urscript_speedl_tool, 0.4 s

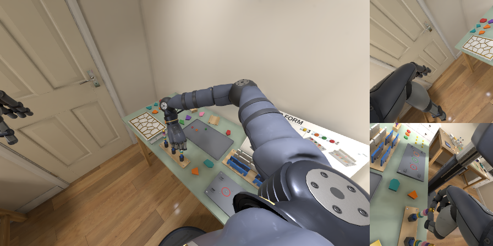R -20 522 375, 1 100 0, 41 0 -91, 2, tips 18 33 106, 19 58 107, 6 43 71, -10 41 63, -21 39 57. L -441 230 235, 0 100 0, 51 0 -86, 96, tips 15 12 123, 21 -106 124, 4 -106 125, -13 -107 122, -28 -104 102. Base. Head -31 44. Camera 668, 0 69 72, 100 0 0

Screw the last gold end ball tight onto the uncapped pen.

speedl(in_tool([0.000, -0.006, 0.000, -0.02, 0.01, 1.96]), a=5) # right
rq_move(255) # right
set_thumb([0.000, 0.000, 0.000]) # right
set_index([0.000, 0.000, 0.000]) # right
set_middle([0.000, 0.000, -0.010]) # right
set_ring([0.000, 0.000, -0.009]) # right
set_little([0.000, 0.003, -0.004]) # right
speedl(in_tool([0.000, 0.000, 0.000, 0.00, 0.00, 0.00]), a=5) # left
rq_move(0) # left
set_thumb([0.000, 0.000, 0.000]) # left
set_index([0.000, 0.000, 0.000]) # left
set_middle([0.000, 0.000, 0.000]) # left
set_ring([0.000, 0.000, 0.000]) # left
set_little([0.000, 0.000, 0.000]) # left
set_base([0.000, 0.000, 0.000])
set_head([0.00, 0.00])
